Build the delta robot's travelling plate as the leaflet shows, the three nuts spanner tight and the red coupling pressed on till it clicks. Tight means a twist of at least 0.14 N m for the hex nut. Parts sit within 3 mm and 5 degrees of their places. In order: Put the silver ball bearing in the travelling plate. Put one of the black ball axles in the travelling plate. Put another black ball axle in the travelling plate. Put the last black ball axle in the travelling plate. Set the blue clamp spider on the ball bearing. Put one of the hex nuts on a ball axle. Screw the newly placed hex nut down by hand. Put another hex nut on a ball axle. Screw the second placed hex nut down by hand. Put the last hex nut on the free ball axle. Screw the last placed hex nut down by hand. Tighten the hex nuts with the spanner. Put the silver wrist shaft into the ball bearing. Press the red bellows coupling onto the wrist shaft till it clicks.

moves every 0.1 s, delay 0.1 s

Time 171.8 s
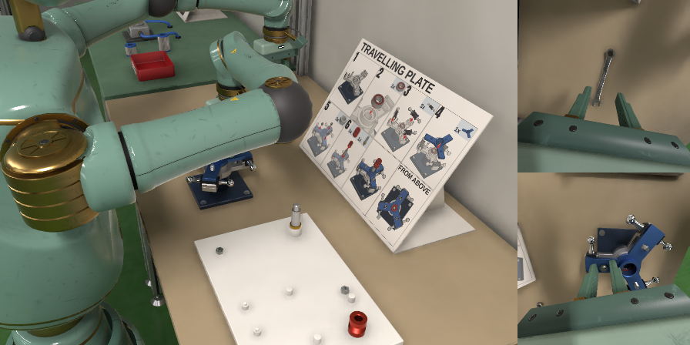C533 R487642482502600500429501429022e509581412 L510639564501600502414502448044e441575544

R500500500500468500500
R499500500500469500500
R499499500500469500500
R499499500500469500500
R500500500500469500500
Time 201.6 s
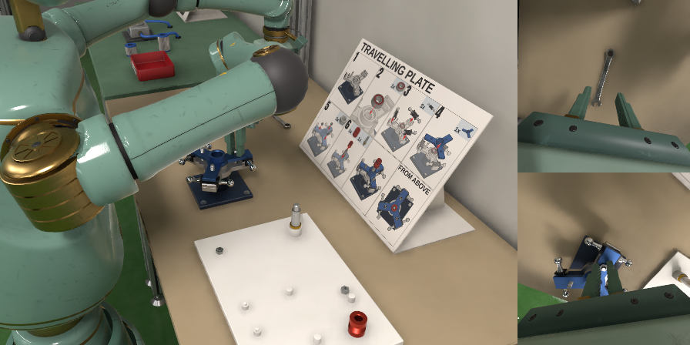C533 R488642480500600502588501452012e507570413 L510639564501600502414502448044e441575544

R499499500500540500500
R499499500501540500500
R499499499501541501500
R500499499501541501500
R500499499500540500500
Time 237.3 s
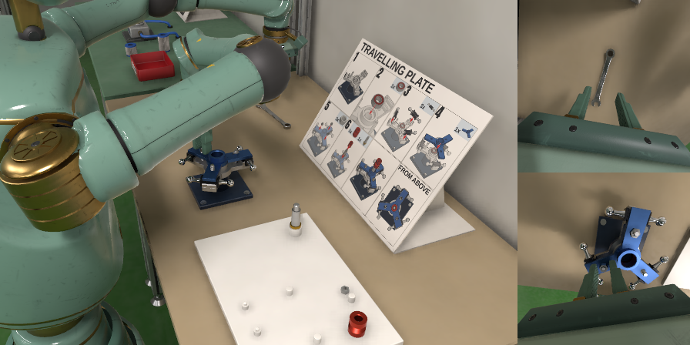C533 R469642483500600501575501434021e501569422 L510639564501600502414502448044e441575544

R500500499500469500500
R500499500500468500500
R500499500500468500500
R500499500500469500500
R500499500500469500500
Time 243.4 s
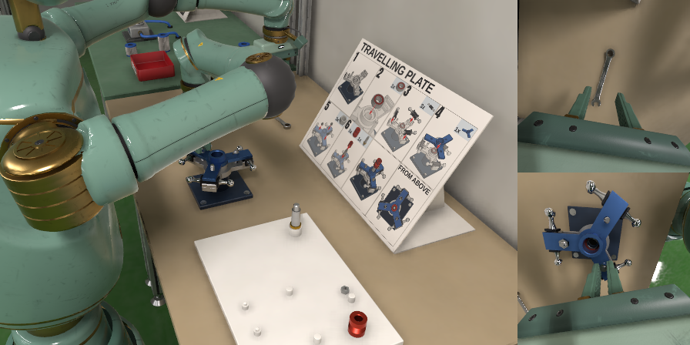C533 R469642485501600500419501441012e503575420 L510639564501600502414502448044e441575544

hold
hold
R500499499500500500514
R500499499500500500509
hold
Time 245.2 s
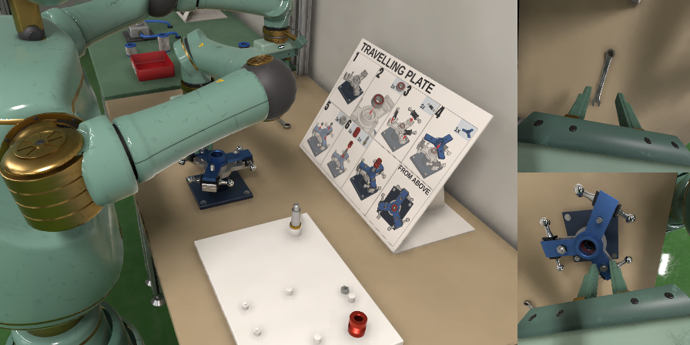C533 R469642485501600500415501448021e503576420 L510639564501600502414502448044e441575544

R500500499500472500500
R500500499500469500500
R499499499500468500500
R499499500500468500500
R500500500500468500500
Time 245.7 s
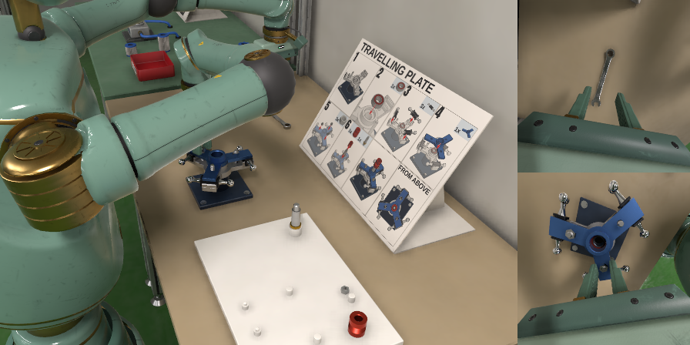C533 R469642484501600501453501412021e503573421 L510639564501600502414502448044e441575544

R500500500500469500500
R499499499500469500500
R499499499500469500500
R500499500500468500500
R500500500500468500500
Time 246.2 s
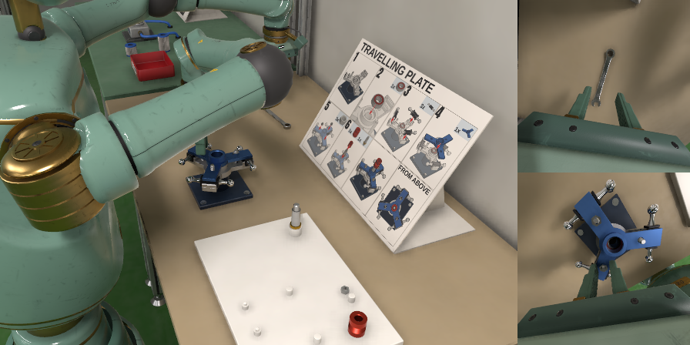C533 R468642484500600501503501400021e502571421 L510639564501600502414502448044e441575544

R500500500500469500500
R499499499501469500500
R500499499501469500500
R500499499500469500500
R500500500500468500500
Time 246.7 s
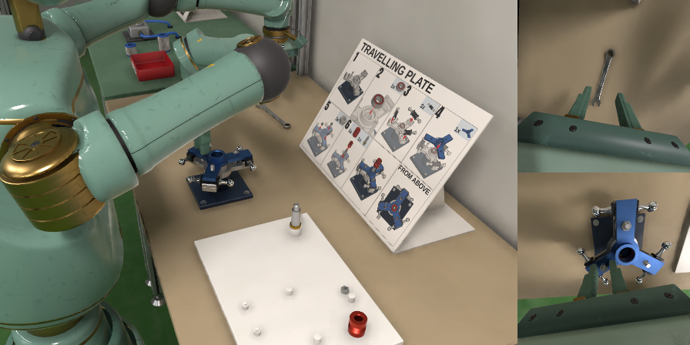C533 R469642483500600501557501418021e501569421 L510639564501600502414502448044e441575544

R499500500500468500500
R499499500500469500500
R500499500500469500500
R500499500500469500500
R500500499500468500500
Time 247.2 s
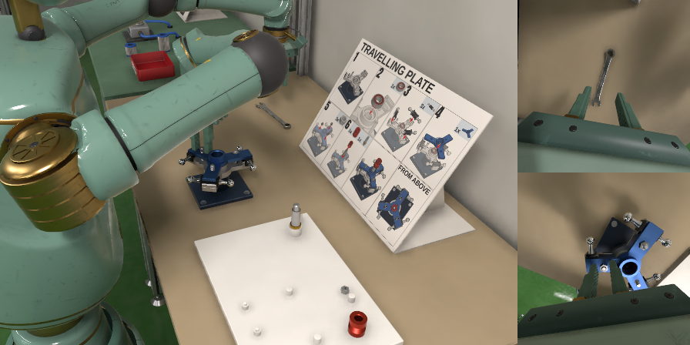C533 R469642483499600500593501463021e500567422 L510639564501600502414502448044e441575544

R499500499500468500500
R499500500500469500500
R500499500500469500500
R500499499500468500500
R500499499500469500500
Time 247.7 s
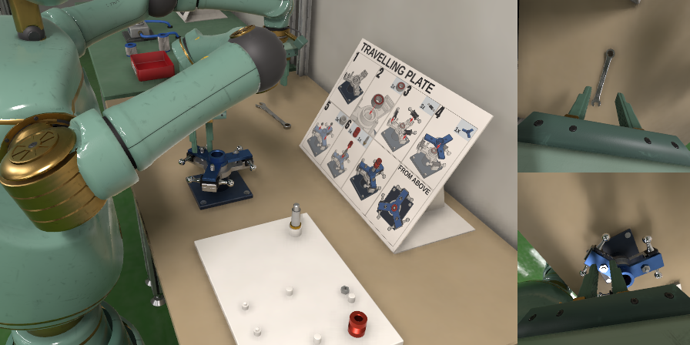C533 R470642483499600500598501521021e499566422 L510639564501600502414502448044e441575544

R500499500500476500500
R499500500500488500500
hold
hold
hold
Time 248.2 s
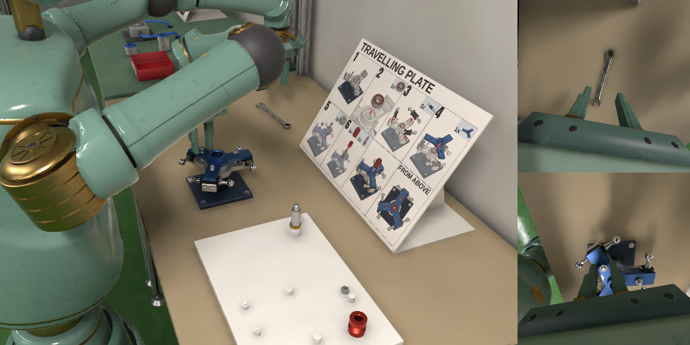C533 R470642483499600499585501552021e499565422 L510639564501600502414502448044e441575544

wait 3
R500499500500500500495
hold
R500499499500500500495
hold
R500500500500500500496
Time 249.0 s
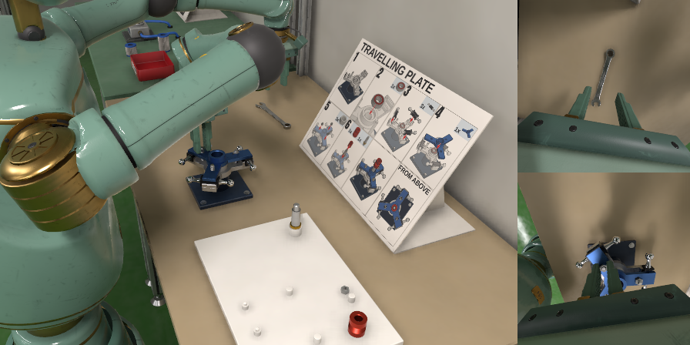C533 R470642483499600499585501552013e499565422 L510639564501600502414502448044e441575544

hold
hold
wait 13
R500499499501509500500
R500499499501525499500
R500500499500536499500
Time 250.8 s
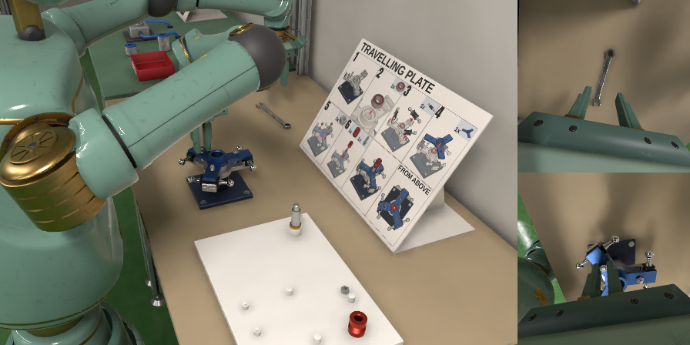C533 R470642483499600500593501537012e500565422 L510639564501600502414502448044e441575544

R500500500500540500500
R500500500500540500500
R499499500500541500500
R499499500500541500500
R499499500500540500500
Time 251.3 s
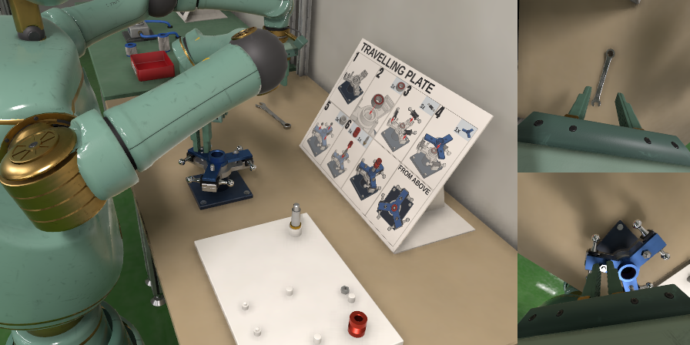C533 R469642483499600500596501471012e500566422 L510639564501600502414502448044e441575544

R499499500500540500500
R499499500500540500500
R499499500500541500500
R499499500500541500500
R499499500500540500500
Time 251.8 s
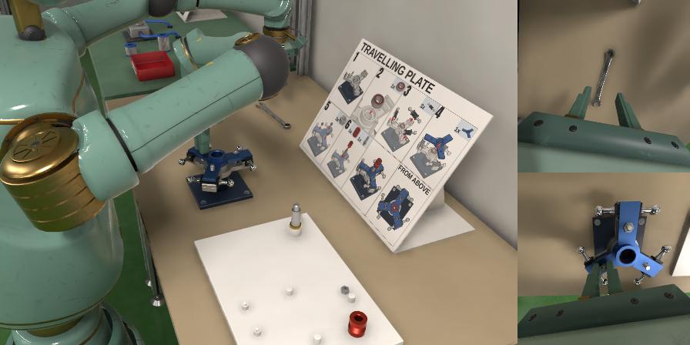C533 R469642483500600501544501410012e501569422 L510639564501600502414502448044e441575544

R499499500500540500500
R499499500500541500500
R499499500500541500500
R499499500500540500500
R499499500500540500500
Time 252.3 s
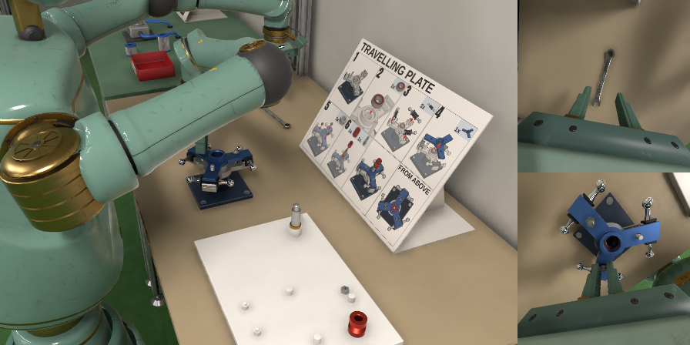C533 R469642484501600501472501404012e502571421 L510639564501600502414502448044e441575544

R499499500500540500500
R499499500501541500500
R500499500501541500500
R500499500500532500500
R499499500500516500500
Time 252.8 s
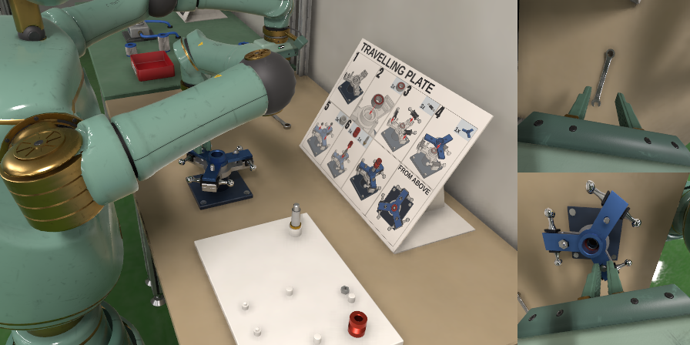C533 R469642485501600501419501442012e503574420 L510639564501600502414502448044e441575544

hold
hold
hold
R499499500500500500515
R499499500500500500509
hold
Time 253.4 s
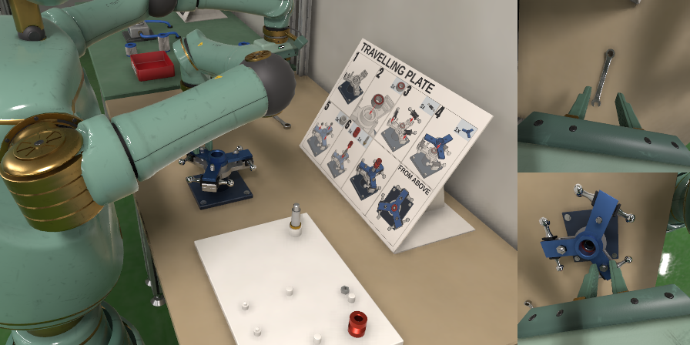C533 R469642485501600500414501449028e503574420 L510639564501600502414502448044e441575544

R500500499
hold
hold
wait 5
R499499500500493500500
R499499500500481500500
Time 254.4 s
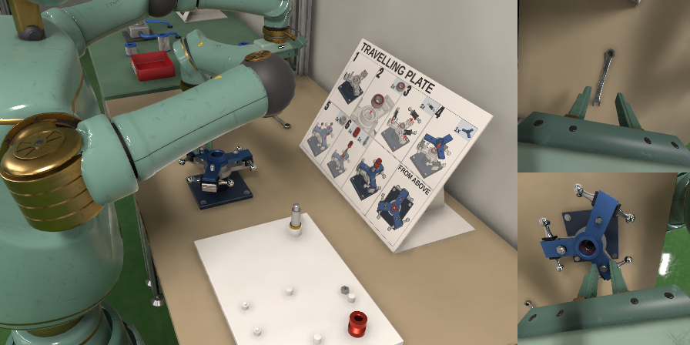C533 R469642485501600500414501448021e503574420 L510639564501600502414502448044e441575544

R500500500500472500500
R500500499500469500500
R499500499500468500500
R499499499500468500500
R500499500500469500500
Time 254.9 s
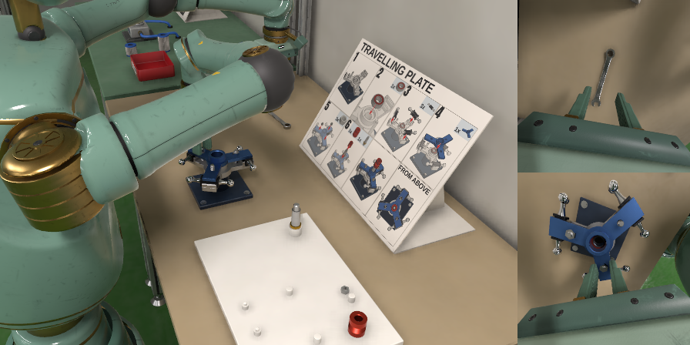C533 R469642484501600501452501412021e502572421 L510639564501600502414502448044e441575544

R500499500500469500500
R499500499500469500500
R499500499500469500500
R499499500500468500500
R500499500500468500500
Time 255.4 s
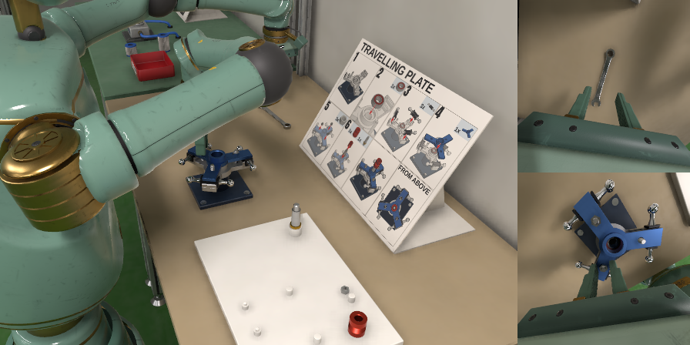C533 R468642484500600501502501400021e502570421 L510639564501600502414502448044e441575544

R500499500500469500500
R500500499500469500500
R499500499500468500500
R499499500501468500500
R500499500501469500500
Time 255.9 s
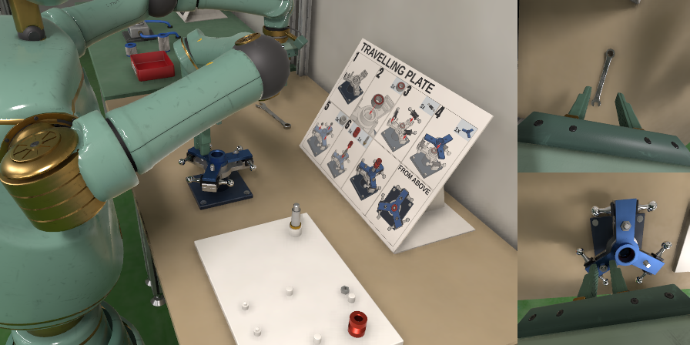C533 R469642483499600501557501418021e501568422 L510639564501600502414502448044e441575544

R501499500500469500500
R500500500500469500500
R499500499500469500500
R499500499500468500500
R500499499500469500500
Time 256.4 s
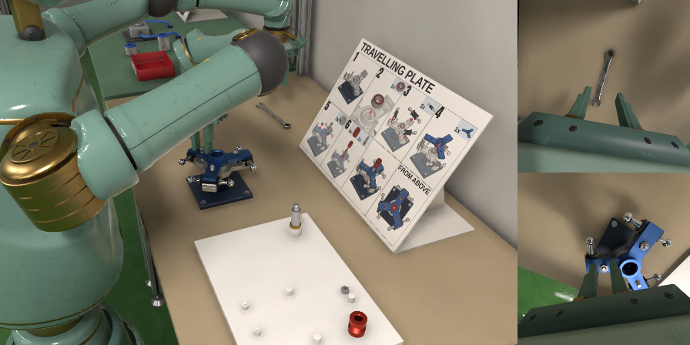C533 R469642483499600501593501463021e500567422 L510639564501600502414502448044e441575544

R500499500500469500500
R500499500500469500500
R500499500500468500500
R500500499500468500500
R499500499500469500500
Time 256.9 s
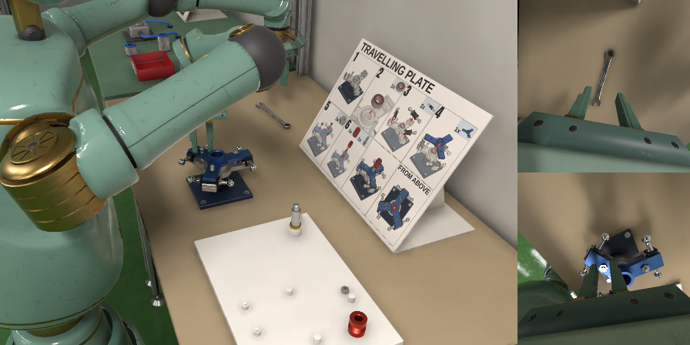C533 R470642483499600500598501520021e499565422 L510639564501600502414502448044e441575544

R499500499500476500500
R499499500500488500500
hold
hold
hold
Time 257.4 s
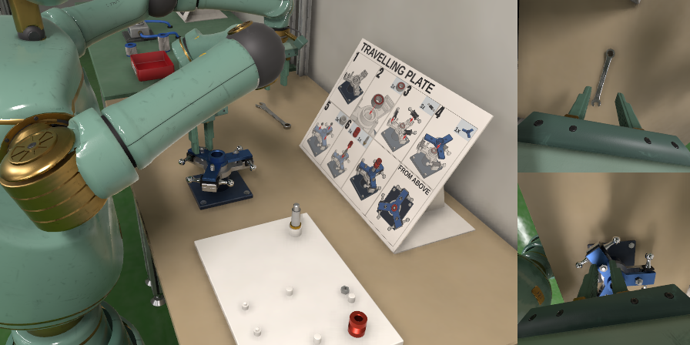C533 R470642483499600499586501551021e499564422 L510639564501600502414502448044e441575544

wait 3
R500500499500500500495
hold
R500500499500500500495
R499499500500500500495
R499499500500500500496
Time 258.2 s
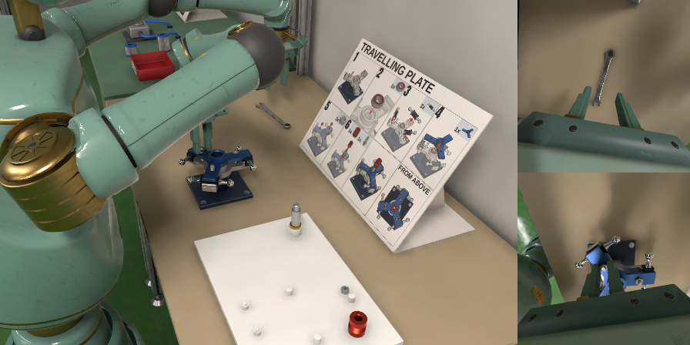C533 R470642483499600499586501551014e499564422 L510639564501600502414502448044e441575544

R499499500500500500496
hold
hold
hold
hold
hold
hold
hold
R500499500
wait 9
R499499500500509499500
R499499500500525499500
R499499499501536500500
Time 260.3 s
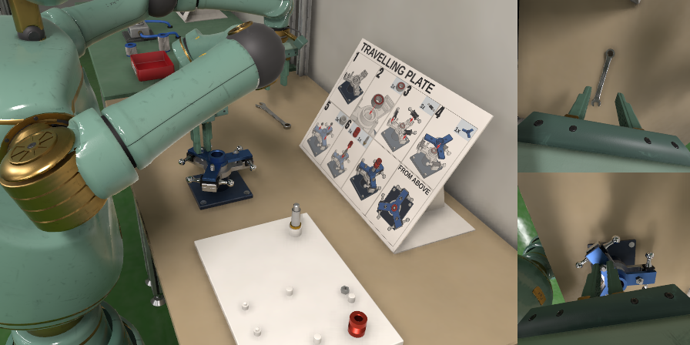C533 R470642483499600499588501547012e499564422 L510639564501600502414502448044e441575544

R499499500501540500500
R499499500500540500500
R499499500500541500500
R499499500500540500500
R499499500500540500500
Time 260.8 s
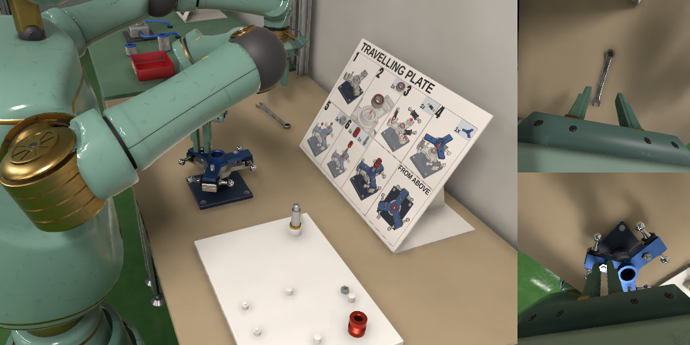C533 R469642483499600500598501478012e500566422 L510639564501600502414502448044e441575544

R499499500500540500500
R500499499500541500500
R500499499500541500500
R500499500500541500500
R499499500500540499500
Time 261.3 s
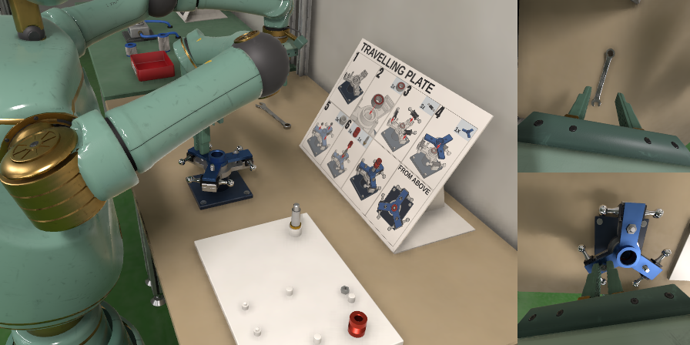C533 R469642483499600501557501418012e501568421 L510639564501600502414502448044e441575544

R500499500500540499500
R500499500500541500500
R500499500500541500500
R500499500500540500500
R500499500500540500500
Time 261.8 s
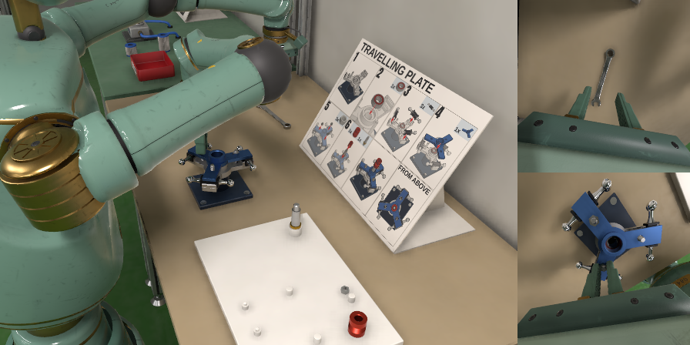C533 R468642484500600501485501401012e502570421 L510639564501600502414502448044e441575544

R500499500500541500500
R500499499500540500500
R500499499500540500500
R499499499500532500500
R499499499500516500500
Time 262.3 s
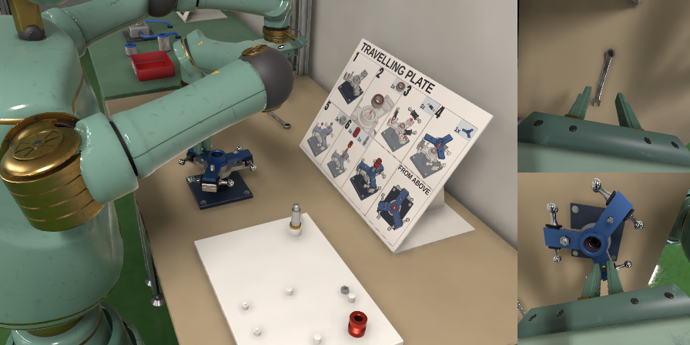C533 R469642485501600500423501437012e503573421 L510639564501600502414502448044e441575544

R499499499500504500500
hold
hold
R499499499500500500515
R499499499500500500509
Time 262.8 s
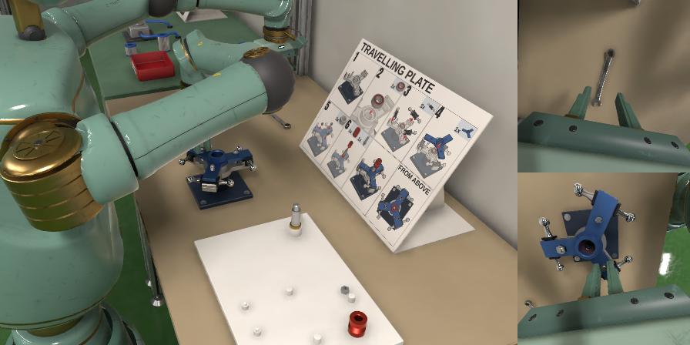C533 R469642485501600501414502449012e503573421 L510639564501600502414502448044e441575544

hold
R500500500
hold
hold
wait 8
R500499500500493500500
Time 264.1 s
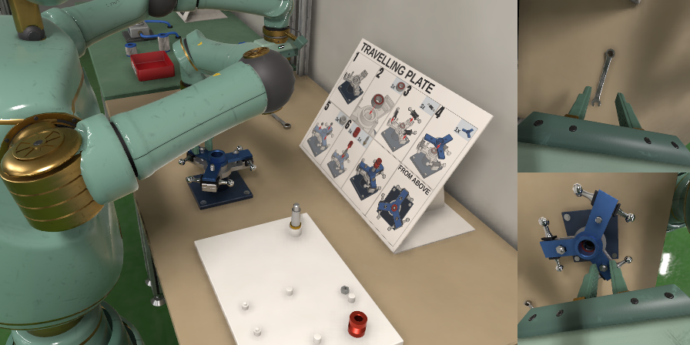C533 R469642485501600501414501449021e503573421 L510639564501600502414502448044e441575544

R500499500500481500500
R499500499500472500500
R499500499500469500500
R500499500500468500500
R500499500500468500500
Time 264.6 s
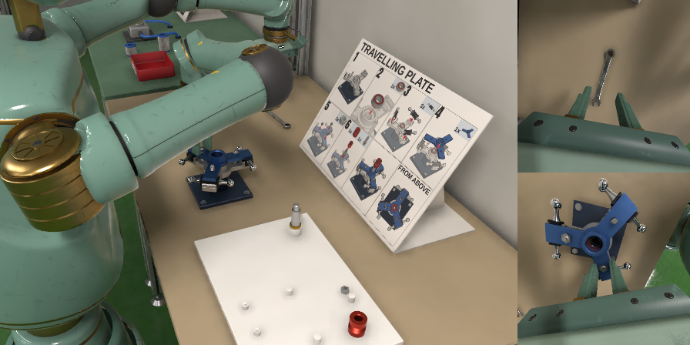C533 R469642484501600501438501422021e502572421 L510639564501600502414502448044e441575544

R500500499500468500500
R500500499500469500500
R499499499500469500500
R499499500500469500500
R500499500500469500500
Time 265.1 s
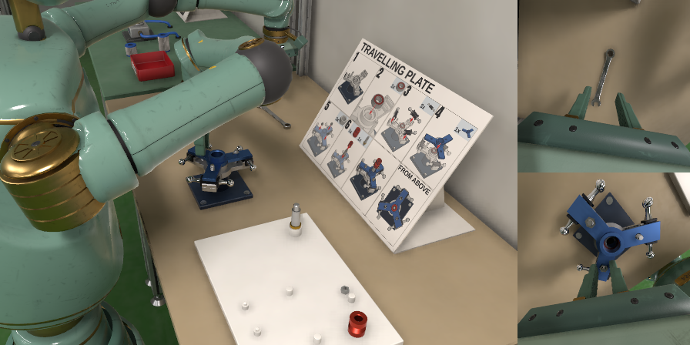C533 R469642484500600501491501400021e502570421 L510639564501600502414502448044e441575544

R500500500500468500500
R500500499501468500500
R499499499501469500500
R499499499500469500500
R499499500500469500500
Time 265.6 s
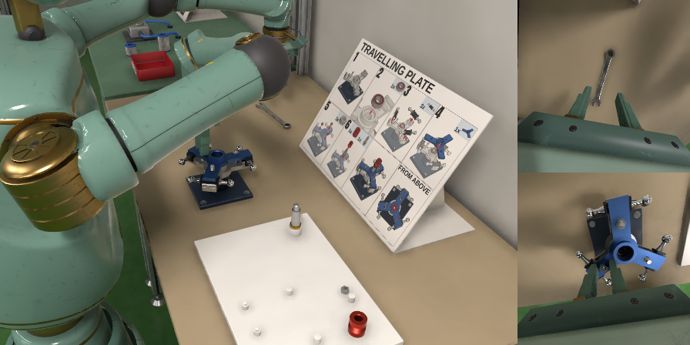C533 R469642483499600502547502412021e501568421 L510639564501600502414502448044e441575544

R500499500500469500500
R500500499500469499500
R500500499500469500500
R500500500500468500500
R500499500500469500500
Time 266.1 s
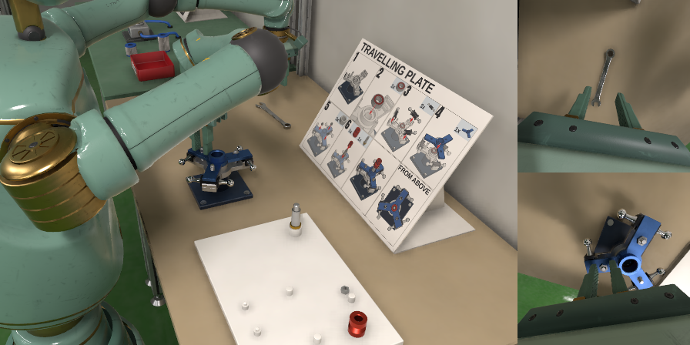C533 R469642483499600501588501452021e500566422 L510639564501600502414502448044e441575544

R500499500500469500500
R500499500500469500500
R500500500500468500500
R499500499500468500500
R499499499500468500500
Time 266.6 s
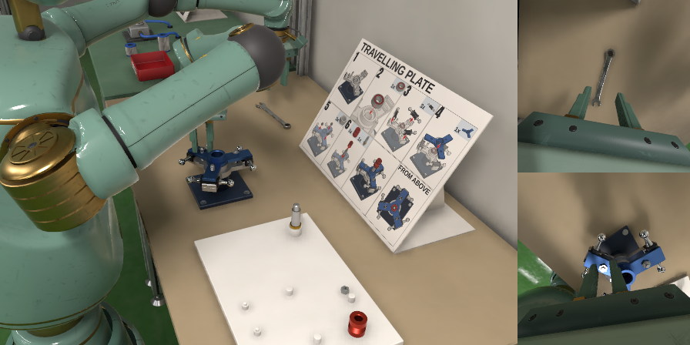C533 R470642483499600500600501508021e499565422 L510639564501600502414502448044e441575544

R499499499500469500500
R499500499500476500500
R499500500500488500500
hold
R500499500
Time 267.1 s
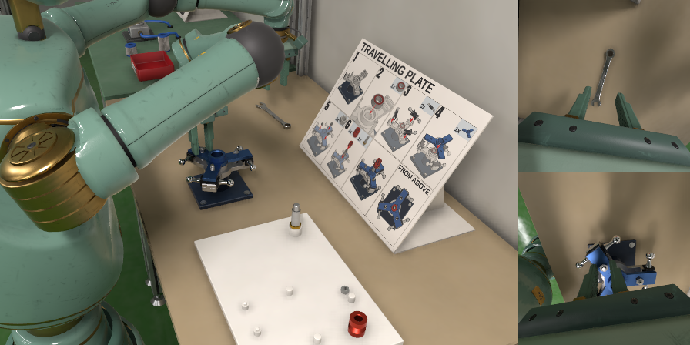C533 R470642483499600499586501552021e499564422 L510639564501600502414502448044e441575544

hold
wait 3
R499500499500500500495
hold
R500499500500500500495
R500499500
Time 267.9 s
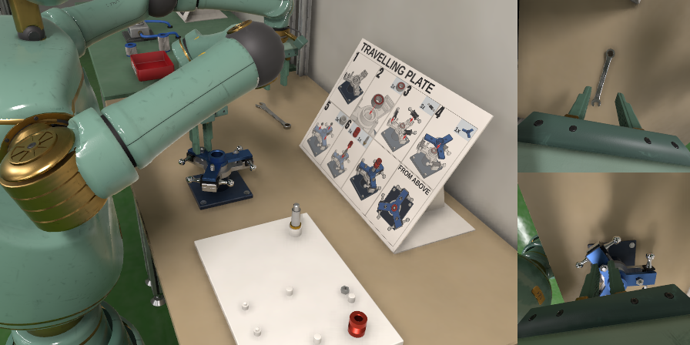C533 R470642483499600499586501551016e499564422 L510639564501600502414502448044e441575544

R500499500500500500496
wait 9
R499499500
hold
hold
hold
hold
hold
R499499500500509500500
R499499499500525500500
R499499499500536500500
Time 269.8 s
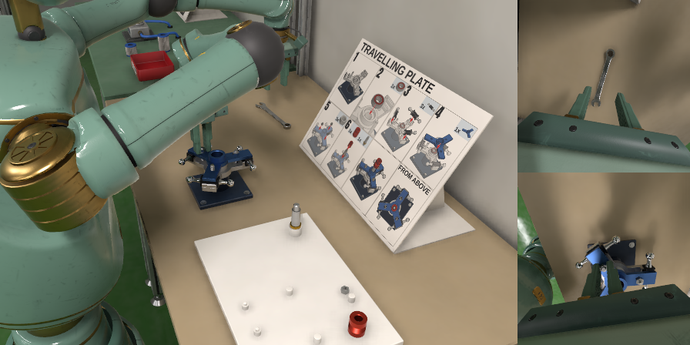C533 R470642483499600499588502547012e499564422 L510639564501600502414502448044e441575544

R499499499500540500500
R499499500500541500500
R499499500500541500500
R499499500500541500500
R499499500500540499500
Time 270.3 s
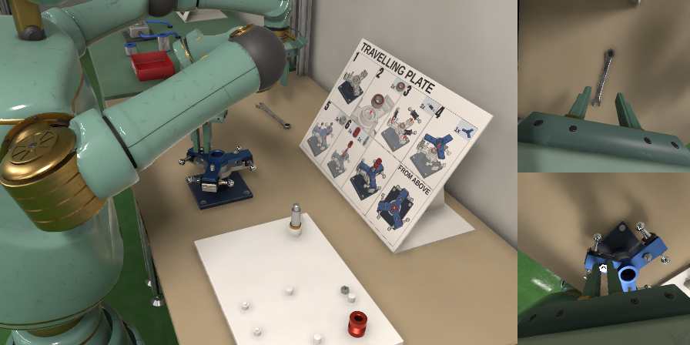C533 R469642483498600500597502478012e499565422 L510639564501600502414502448044e441575544

R499499500500540499500
R499499499500540500500
R500499499501540500500
R500499499500540500500
R500499500500541500500
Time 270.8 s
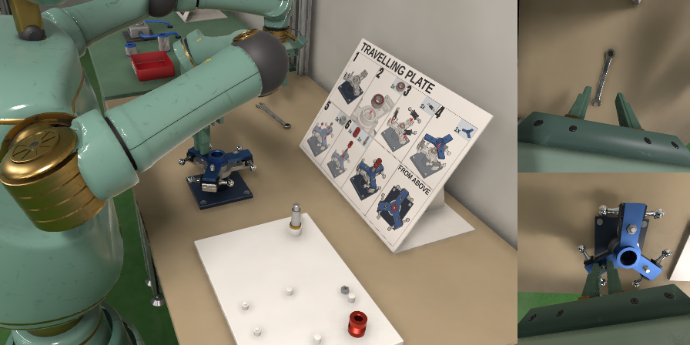C533 R469642483500600501557501418012e500567421 L510639564501600502414502448044e441575544

R500499500500541500500
R500499500500541500500
R500499500500541500500
R500499500500540500500
R500499500500540500500
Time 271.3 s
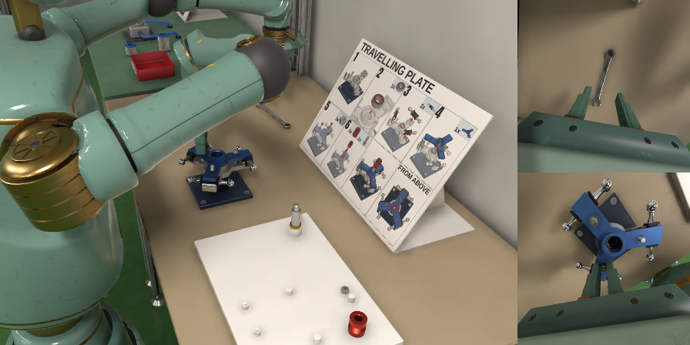C533 R468642484500600501485501401012e501569421 L510639564501600502414502448044e441575544

R500499499500540500500
R500499499500541500500
R500499499500541500500
R499499499500532500500
R499499499500516500500
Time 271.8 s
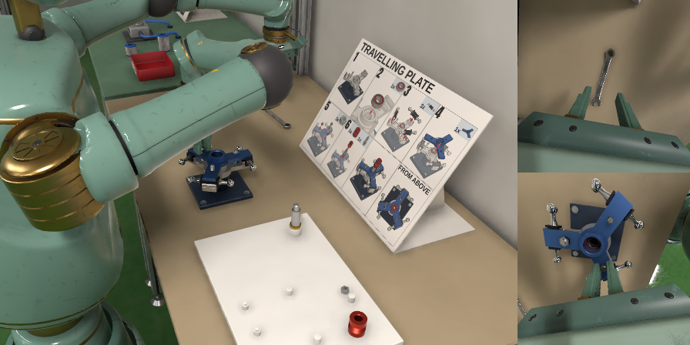C533 R469642485501600501422502437012e502572421 L510639564501600502414502448044e441575544

hold
hold
R499499499500500500515
R499499499500500500509
hold
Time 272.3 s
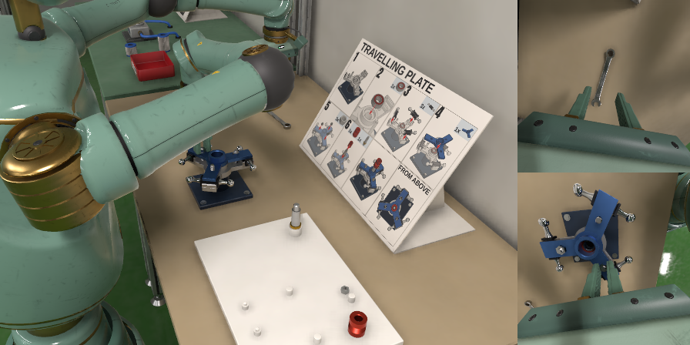C533 R469642485501600501414502449027e503572420 L510639564501600502414502448044e441575544

R500500500
hold
hold
hold
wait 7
R500499500500493500500
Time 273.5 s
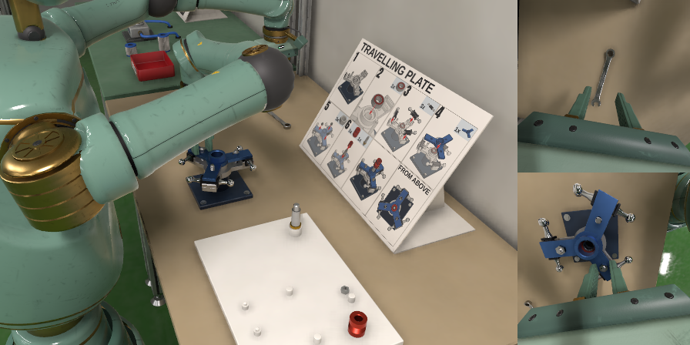C533 R469643485501600501414502449021e502572421 L510639564501600502414502448044e441575544

R500499500500481500500
R499499499500472500500
R499500499500468500500
R499500500500468500500
R500499500500469500500
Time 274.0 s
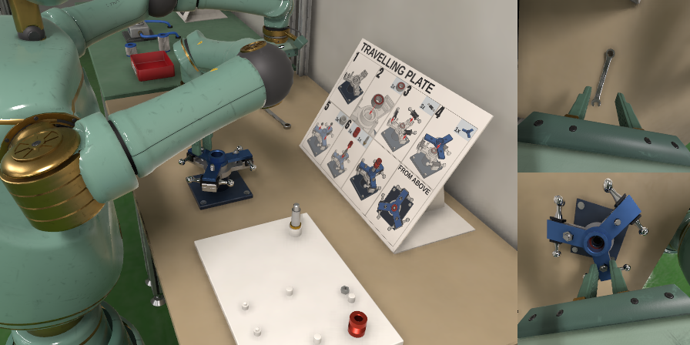C533 R469643484501600501442501418021e502571421 L510639564501600502414502448044e441575544

R500499499500469500500
R500499499500468500500
R499500500500468500500
R499500500500469500500
R499500499500469500500
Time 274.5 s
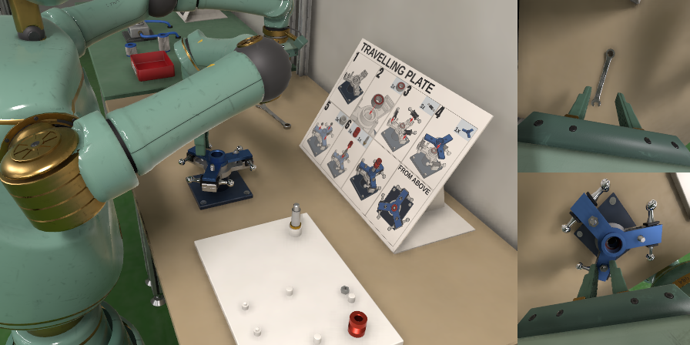C533 R468643484500600501496501400021e501569421 L510639564501600502414502448044e441575544

R500499499500468500500
R500499499500469500500
R500499500500469500500
R499499500500468500500
R499500500501469500500
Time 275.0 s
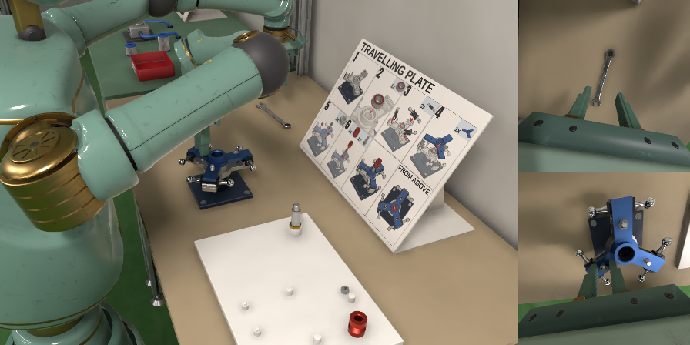C533 R469642483499600501552501415021e500567422 L510639564501600502414502448044e441575544

R500500499500469500500
R500499499500469500500
R500499499500469500500
R500500499500468500500
R500500500500468500500
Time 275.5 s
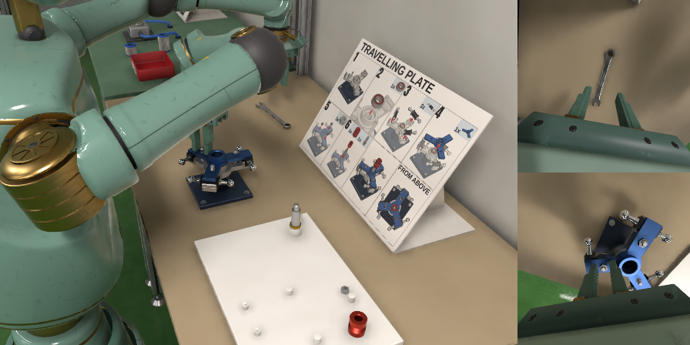C533 R469642483499600500590501457021e500566422 L510639564501600502414502448044e441575544

R500499500500469500500
R499499500500469500500
R499500499500469500500
R499500499500469500500
R499499500500468500500
